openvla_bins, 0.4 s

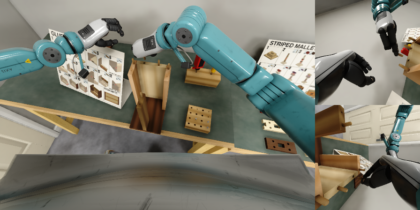R -51 -188 508, -13 -19 97, -98 19 -10, 0, tips 16 38 125, 16 56 126, 7 44 68. L -148 -250 504, 42 -26 87, -62 62 48, 21, tips 15 -29 124, 21 -65 126, 4 -65 126. Base. Head 0 62. Camera 1478, 0 -47 -88

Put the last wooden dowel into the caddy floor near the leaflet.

127 128 131 128 128 128 0 128 128 128 128 128 128 128 128 128 128 128 128 128 128 128 56 128 128 128 128 128 128 128 128 128 128 128 128 128 128
